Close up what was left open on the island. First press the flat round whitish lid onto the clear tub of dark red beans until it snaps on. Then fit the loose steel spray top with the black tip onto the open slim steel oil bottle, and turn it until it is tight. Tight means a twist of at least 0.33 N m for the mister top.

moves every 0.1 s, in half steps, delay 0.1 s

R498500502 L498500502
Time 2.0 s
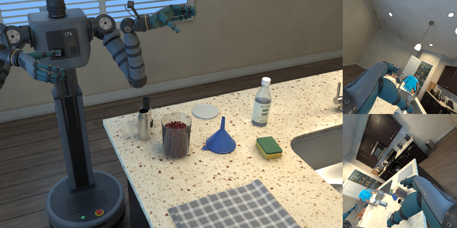C532 R407633542594509532531517406096t515488623i521606624m504606625r487607622l472604602e321683561 L515610588585511448449544426096t515512623i521394624m504394625r487393622l472396602e467682607

Lt500501499i500498499
L498498502t500508497i500491496m500495498r500498499
Lt499515492i500484491m500490494r500492495l499495497
Lt501520487i500478485m500481487r500485490l499489492
Lt499517487m500481486r500483488l498482484
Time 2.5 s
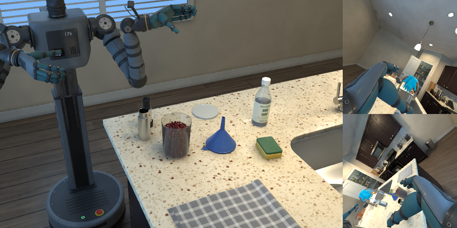C532 R407633542594509532531517406096t515488623i521606624m504606625r487607622l472604602e321683561 L515610588585511448449544426096t515519620i521388622m504389623r487391620l472395602e467682607

Li500490490m500487490l499487487
Lt500506494i500495494m500494494r500492494
Lr500494495l499496495
Lt501499500i500501501m500501501r500498498l500497497
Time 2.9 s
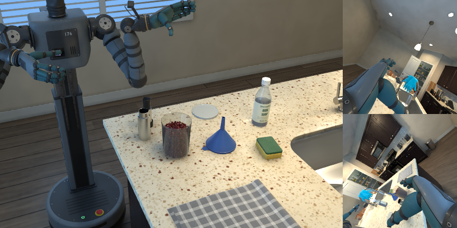C532 R407633542594509532531517406096t515488623i521606624m504606625r487607622l472604602e321683561 L515610588585511448449544426096t514536607i521371608m504371609r487373608l470378587e467682607

L500502502502502502500t500494506i500508507m500507506r500505504l501503504
L503508504507504503500t500490508i500509507m500508507r500505504l502506507
L507516507514510508500t500491506i500504502m500502501r500505505
L514524508523514512500t500500499i500502502m500501501r500502501l501502502
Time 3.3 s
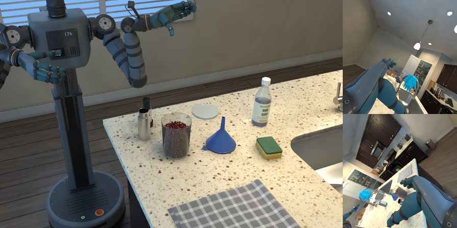C532 R407633542594509532531517406096t515488623i521606624m504606625r487607622l472604602e321683561 L516611588584513447447545428096t515531612i521377613m504376613r487375609l471379589e467683608

L515528505527516513500t500501500i500503503m500504503r500505504l501503503
L517528503527518513500t500501500m500504504
L517530503527518513500t500498501m500504503
L516532507527518513500t500497501m500501501e519498523
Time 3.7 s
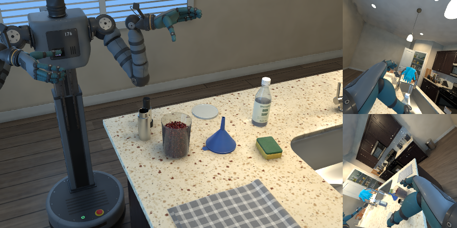C532 R407633542594509532531517406096t515488623i521606624m504606625r487607622l472604602e321683561 L519618588575532441435551445096t515529613i521380616m504379616r487379613l472383593e470682611

L514532508527518513500t500496502i500503501m500502501e521496524
L513532506527516513500t500499501i500500499m500500501
L515530505527516513500i500499500m500499500
L515530503527518513500m500499499
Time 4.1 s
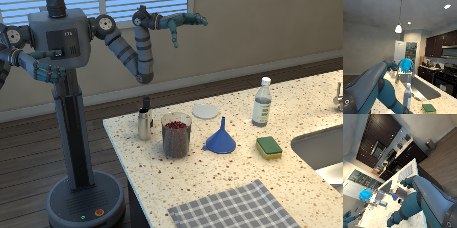C532 R407633542594509532531517406096t515488623i521606624m504606625r487607622l472604602e321683561 L522626589562551441423554466096t515525615i521383617m504381618r487380614l472384593e474682616

L515530503527518513500
L515530503527518513500
L515530503527518513500
L515530503527516513500m500500501
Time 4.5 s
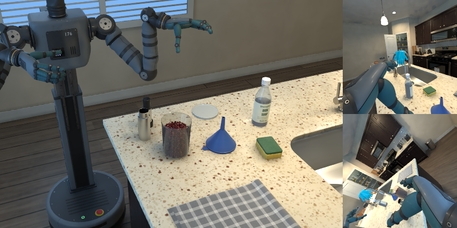C532 R407633542594509532531517406096t515488623i521606624m504606625r487607622l472604602e321683561 L525634589548569446414550488096t515525616i521381616m504380617r487380614l472384593e478679619

L515530503527516513500
L516532501527518513500
L516532501527518513500
L515534501527518513500
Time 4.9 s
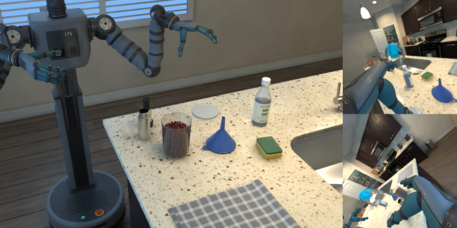C532 R407633542594509532531517406096t515488623i521606624m504606625r487607622l472604602e321683561 L529642590533584456409541510096t515525616i521381616m504380618r487380614l472384593e481676622

L515536501527516513500
L516540501527516513500
L516544501527518513500
L516548501527518513500
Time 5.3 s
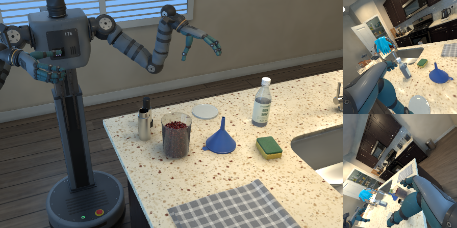C532 R407633542594509532531517406096t515488623i521606624m504606625r487607622l472604602e321683561 L533651590519594472408527530096t515525616i521381616m504380618r487380614l472384593e484674625

L516556501527518513500
L518566500527518511500
L516578501522514510500
L515588501516510507500
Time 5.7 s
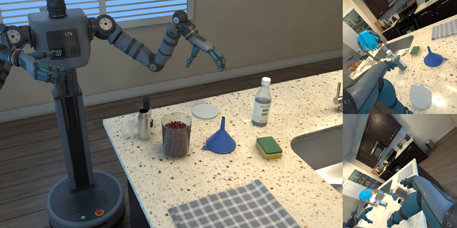C532 R407633542594509532531517406096t515488623i521606624m504606625r487607622l472604602e321683561 L537664591506599491412509547096t515525616i521381616m504380618r487380614l472384593e485673629

L513594502509506504500
L511594502
L507578503
L503556504
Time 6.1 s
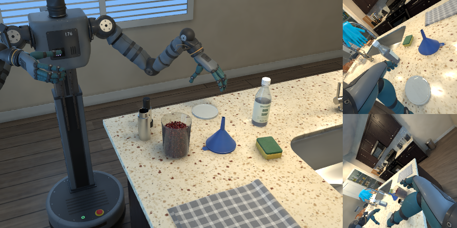C532 R407633542594509532531517406096t515488623i521606624m504606625r487607622l472604602e321683561 L540685591501600499415501552096t515525616i521381616m504380618r487380614l472384593e480681633

L500530502
L498510500
hold
hold
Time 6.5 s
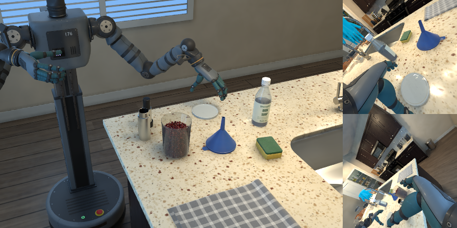C532 R407633542594509532531517406096t515488623i521606624m504606625r487607622l472604602e321683561 L541693591501600499414502552096t515525616i521381616m504380618r487380614l472384593e477685635

hold
hold
L496496503
L494494503
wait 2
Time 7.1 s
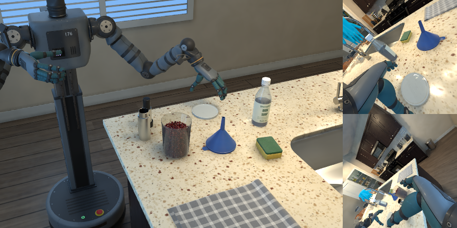C532 R407633542594509532531517406096t515488623i521606624m504606625r487607622l472604602e321683561 L541693591502600499414502552096t515525616i521381616m504380618r487380614l472384593e477685635

L498500500
L498510498
L495522497
L495540495
L495556493
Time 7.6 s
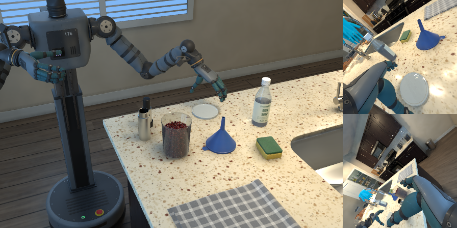C532 R407633542594509532531517406096t515488623i521606624m504606625r487607622l472604602e321683561 L540695591502600499414502552096t515525616i521381616m504380618r487380614l472384593e476686635

L494564491
L495560493
L495544497
L498528498
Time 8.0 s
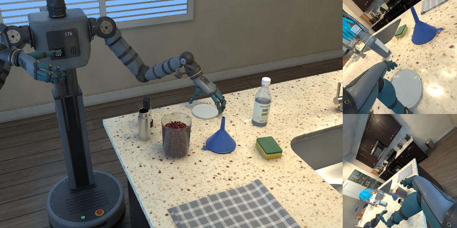C532 R407633542594509532531517406096t515488623i521606624m504606625r487607622l472604602e321683561 L540708589501600499414502552096t515525616i521381616m504380618r487380614l472384593e470691636

L498514500
L496508501
hold
Lm500501500
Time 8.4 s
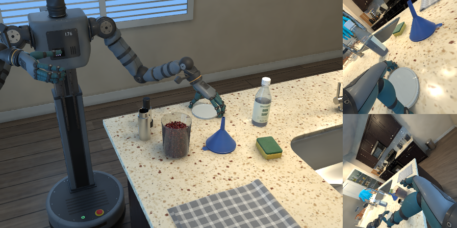C532 R407633542594509532531517406096t515488623i521606624m504606625r487607622l472604602e321683561 L540713589502600499414502552096t515525615i521381616m504380618r487380614l472384593e469692636

hold
Lt500501500
L498502502t500498501i500506503m500504502r500503502l500503503
L496496503t500491505i500511507m500509506r500508506l500508506
L496490503t500488507i500514507m500513507r500512507l500511508
Li500513506m500513506r500513505l500510507
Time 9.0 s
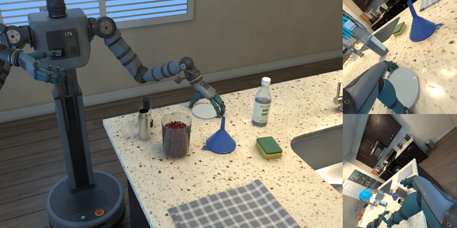C532 R407633542594509532531517406096t515488623i521606624m504606625r487607622l472604602e321683561 L540712589502600499414502552096t515524616i521385620m504382619r487383616l472387596e469692636

Lt500495503i500505502m500514504r500512503l500509506
L496500503t500492503i500503501m500499499r500505501l500504502
Lt500488504i500504502
hold
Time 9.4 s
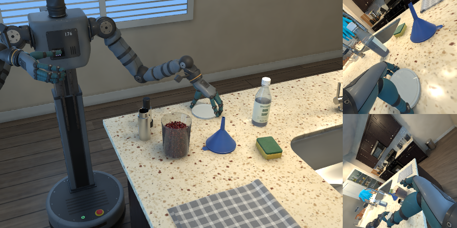C532 R407633542594509532531517406096t515488623i521606624m504606625r487607622l472604602e321683561 L540711589502600498414503552096t515520620i521393624m504392624r487398622l472399604e469692636

Lm500501500
L498500500r500502500
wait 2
L498496500
L498486500
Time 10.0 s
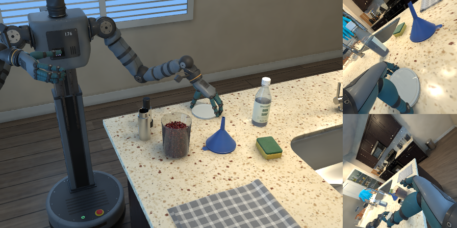C532 R407633542594509532531517406096t515488623i521606624m504606625r487607622l472604602e321683561 L540711589501600499414502552096t515518621i521391623m504390623r487397621l473402605e469692636

L497454496
L495424495
L493408493
L490402490
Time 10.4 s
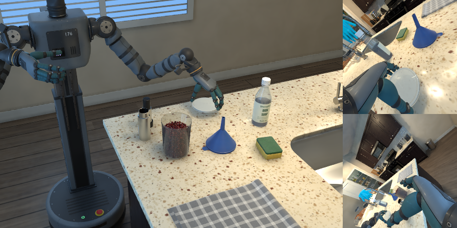C532 R407633542594509532531517406096t515488623i521606624m504606625r487607622l472604602e321683561 L539700588502600499414502551096t515517621i521391623m504390623r487397621l473402605e473689634

L492398489t500492502
L491400485
L485406474500504500500
L476414460500508500500
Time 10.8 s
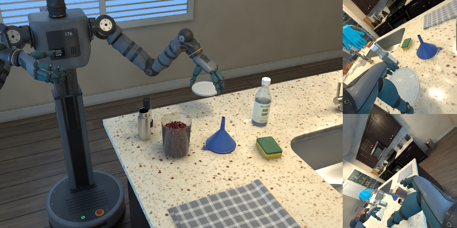C532 R407633542594509532531517406096t515488623i521606624m504606625r487607622l472604602e321683561 L538678584502600499414502552096t516516622i521390623m504389623r487396621l473402605e481679629

L466436439500514500500
L458462421500518500500
L454484411500520500500
L452498410498520500500
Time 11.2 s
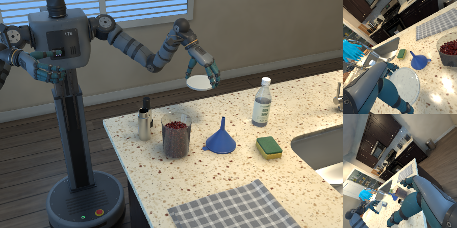C532 R407633542594509532531517406096t515488623i521606624m504606625r487607622l472604602e321683561 L530666569502600499421502561096t516516622i521390622m504389623r487396621l473401605e485669618

L452504410498520500500
L455506415498520498500
L465504436498516498500t498494502i499508503m501502501r501503501
L475502458498510500500
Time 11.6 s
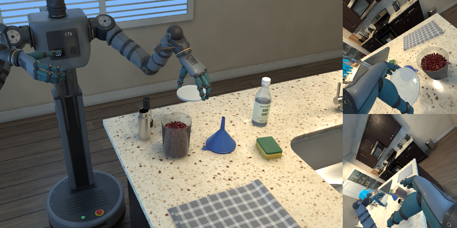C532 R407633542594509532531517406096t515488623i521606624m504606625r487607622l472604602e321683561 L521667550502600499431502572096t516516622i521390622m504389623r487396621l473401605e480667608

L488500482
L495500497500502500500
hold
hold
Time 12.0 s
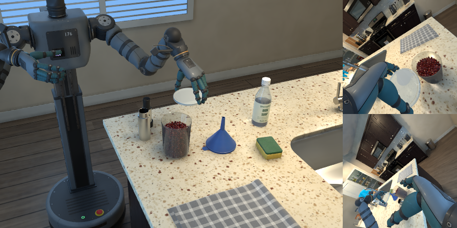C532 R407633542594509532531517406096t515488623i521606624m504606625r487607622l472604602e321683561 L519667546501600499434502575096t514518621i521392623m504391623r488397622l473401605e479666605

hold
Lt501491503m499500500
hold
L499500504
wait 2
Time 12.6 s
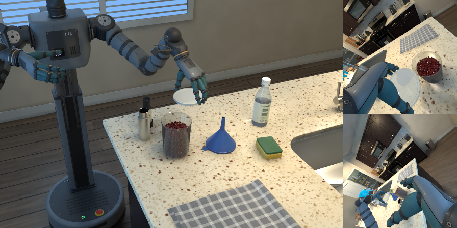C532 R407633542594509532531517406096t515488623i521606624m504606625r487607622l472604602e321683561 L519668546501600499434502575096t515518621i521392623m504391623r488397622l473401605e479666605

hold
L491500487
L484500471498500500500
L471502447496500503500
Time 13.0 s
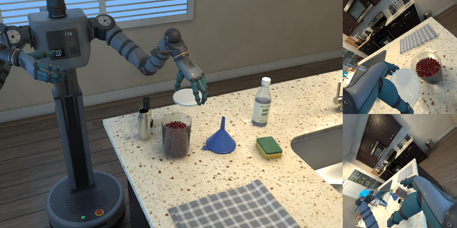C532 R407633542594509532531517406096t515488623i521606624m504606625r487607622l472604602e321683561 L518668544501600499434502575096t515518621i521392623m504391623r488397622l473401605e478666605

L463504428496500503500
L460504418496500503500
L460506422496500503500
L469516445
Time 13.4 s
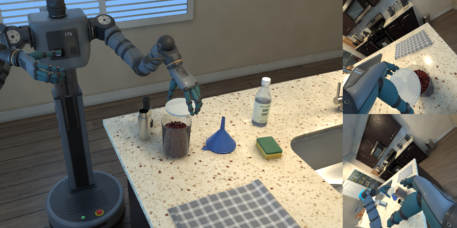C532 R407633542594509532531517406096t515488623i521606624m504606625r487607622l472604602e321683561 L511669527498600496433502575096t515518621i521392623m504391623r488397622l473400605e473662596

L482524471498500500500
L494522491
L498516500
L498508502498500500500
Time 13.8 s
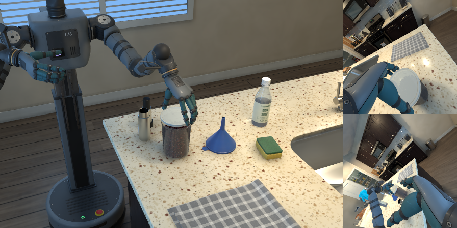C532 R407633542594509532531517406096t515488623i521606624m504606625r487607622l472604602e321683561 L507674521498600496433502575096t515518621i521392623m504391623r488397622l472400605e470662593

hold
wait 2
L498500502
L500502502
L500506502
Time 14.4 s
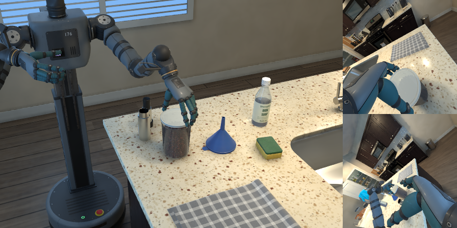C532 R407633542594509532531517406096t515488623i521606624m504606625r487607622l472604602e321683561 L507674521498600495434502575096t515518621i521392623m504391623r488397622l472400605e470663593

L499508504
L499508504
L498508502
L498510502
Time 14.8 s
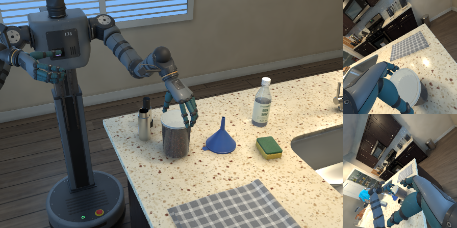C532 R407633542594509532531517406096t515488623i521606624m504606625r487607622l472604602e321683561 L508676521498600495434502575096t515518621i521392623m504391623r488397622l472400605e470664593

L498510502
hold
hold
Lt500484504i500510503m500502500r500502501
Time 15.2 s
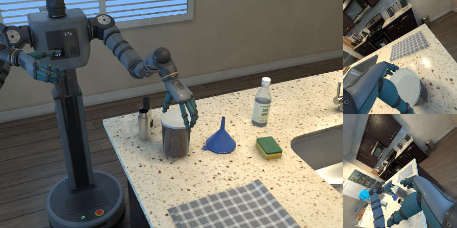C532 R407633542594509532531517406096t515488623i521606624m504606625r487607622l472604602e321683561 L508677521498600495433503575096t515518621i521392623m504391623r488397622l472400604e470664594

Lt500473506i500515505m500506501r500503501
L498510502t501464506i499520505m501508501r500506501
Li499521505r500506501
L498516502
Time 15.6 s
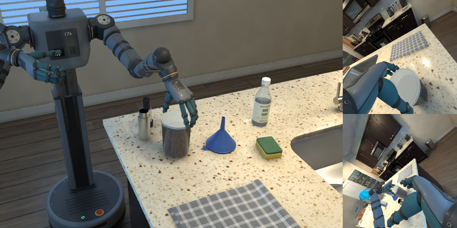C532 R407633542594509532531517406096t515488623i521606624m504606625r487607622l472604602e321683561 L508677521498600495433502575096t515517621i521392623m504391623r487397622l472400604e470664594

L498522502
L498528502
L498530502
L498530500t501462505i499520505r500504501
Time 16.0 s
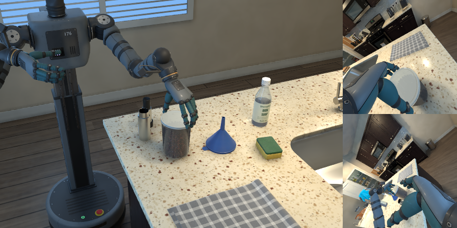C532 R407633542594508532531517406096t515488623i521606624m504606625r487607622l472604602e321683561 L508677521498600494434503575096t515517621i521392623m504391623r487397622l472400604e469664594

hold
hold
hold
L500536500
L500540500
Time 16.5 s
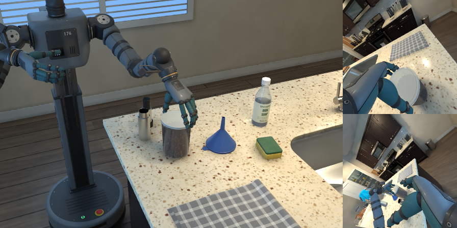C532 R407633542594508532531517406096t515488623i521606624m504606625r487607622l472604602e321683561 L507677521498600494434503575096t515516621i521391623m504391623r487397622l472400604e469664593

L500540500
hold
hold
L500530500
L500520500
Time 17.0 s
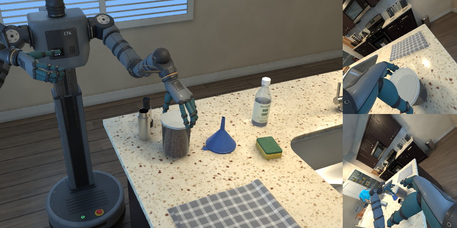C532 R406633542594508532531517406096t515488623i521606624m504606625r487607622l472604602e321683561 L507677521498600494434503575096t515516621i521391623m504390623r487396622l472400604e469664594

L500510500
L500502500
L500500500
L498498500
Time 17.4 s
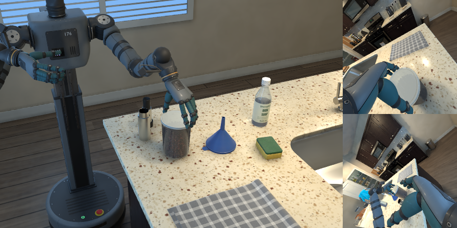C532 R407633541594509532531517406096t515488623i521606624m504606625r487607622l472604602e321683561 L507676521497600496434501575096t515515622i521391623m504390623r487396622l472400604e470663593

hold
L496500499
L496502499500500498500
L496504499501500496500
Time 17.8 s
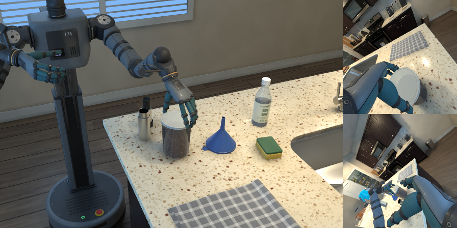C532 R407633542594509532531517406096t515488623i521606624m504606625r487607622l472604602e321683561 L507676520497600496434502575096t515515622i521391623m504390623r487396622l472400604e469663593

L496508501503500495500
L496512501503500495500t499465504m500509501r501505501
L498516500503500495500
L498522500
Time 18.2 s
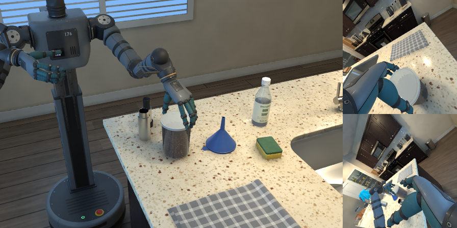C532 R407633542594509532531517406096t515488623i521606624m504606625r487607622l472604602e321683561 L507677520500600497433502575096t515515622i521391623m504390623r487396622l472400604e469664593

L498528500
L500532500
L500534500t501464505r501505501
R504500499 L500538500
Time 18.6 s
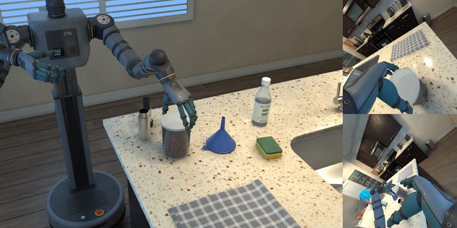C532 R407633542594508532531517406096t515488623i521606624m504606625r487607622l472604602e321683561 L507678520502600497433504574096t515515622i521391623m503390623r487396621l472400604e469664593

L500538500
hold
hold
L498520502t501482505i500510504m500504501r500502501
L497506505t501500500i501500500m500500501r500500501l500499500
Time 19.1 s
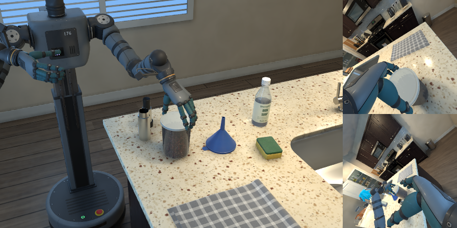C532 R407633542594508532531517406096t515488623i521606624m504606625r487607622l472604602e321683561 L507678520502600496433504574096t514516621i520391623m503390623r487396621l472400604e469664593

L497504505t500501499i500499499m500499499r500499500
L497500505t500501499i500498499m500498499r500498500l500499499
L497492507t500501499i500498499m500498498r500497499l500498499
R495498507 L497482507t500502499i500497499m500497498r500497499
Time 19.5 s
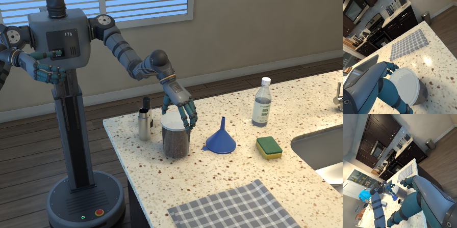C532 R408633541594509532531517406096t515488623i521606624m504606625r487607622l472604602e321683561 L507678520501600498433502575096t514518620i521389622m503389622r486395622l472399604e469664593

L497460505t500507496i500493495m501492494r501488493l500491494
L498444502t501506496i500493495m501492495r501488493l500487491
L498460502t500504497i500494496m501495498
Lt501501499i501495496m500500501r500497498
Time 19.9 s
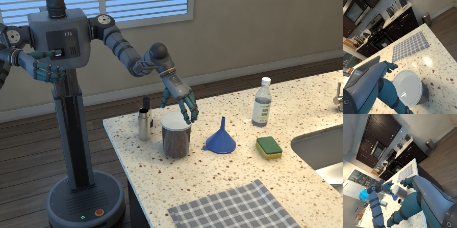C532 R407633542594509532531517406096t515488623i521606624m504606625r487607622l472604602e321683561 L507670520502600498434502575096t514524617i520384620m504382617r487384616l473392600e469660591

L498498502i501496497
Li501496497
R500500502t500502501i500498501m500497500r500497500l500498501 L497498505t500498501i500507503m500503502r500503502l499503502
R514504499496498503500t500508501i500492501m500492500r500492500l500494503 L491492514500496500500t500491505i500519506m500508505r500509505l500508506
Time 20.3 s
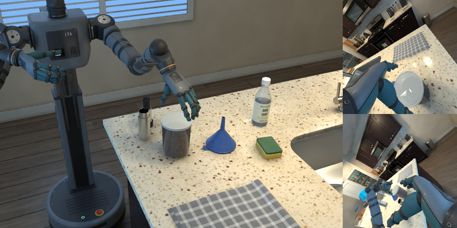C532 R407633542594509532531517406096t515488623i521606624m504606625r487607622l472604602e321683561 L507669520501600498434502575096t515525616i521383619m504382618r487381614l472386595e469658591

R532506496493494507500t500511501i500489501m500488500r500488500l500492504 L481484530500494500500t500487507i500520505m500512507r500512507l500511508
R558512493489490514500t500512500i500488500m500488500r500488500 L468482555500490500500i500513501m500512505r500512505l500511507
R575516489483490518500t500506501i500498500m500499500r500495500l501496502 L457490572502486502500t500493503i500507499m500512502r500511503l500509505
R564514492485492515500t501521500i500490501m500495500r500496500l501496502 L463498562502490502500t500491502i500502499m500511501r500511501l500508504
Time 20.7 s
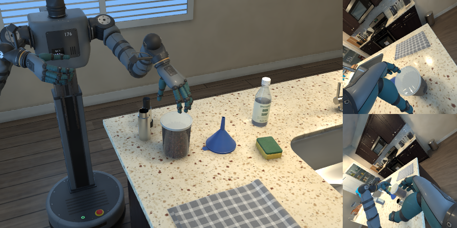C532 R417635540591518537535513407077t515501624i521592625m504593625r488593622l472596606e326680557 L501666529502600498429503570096t515513623i521407626m504395625r487395621l472400604e469662593

R542510494490494510500t500504500i500499500m500499500 L474502544502494502500t500489501i500504500m500512500r500512500l500508503
R532508496493496507500t500514499i500492500m500494500 L478504535500494502500t500492501i500504500m500511500r500511500l500504502
R532506496493496507500t499491499i500502499m500499500 L479504531500494500500t500491500m500505500r500504500l500503501e519508525
R532506496491496508500m500499500 L479498527500496498500t500495500m500504500r500504500e568478556
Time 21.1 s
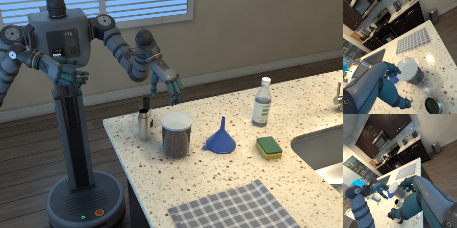C532 R427638538587528539538509408061t515513625i521587626m504590625r488591622l473593608e334677551 L496666538501600498425502566077t515502624i521411625m504409625r487409622l472408608e469669596

R544510493490494510500 L474504542500494502500t500496500r500502500e591458582
R569516490487490517500 L461516569503490504500i500501500m500501500e588448595
R588518489482486522500 L449520583503488504500t500493500i500504500m500502500e574442596
R593522486480486522500 L446520588501486504500t500499500i501500500m500501500e555438585
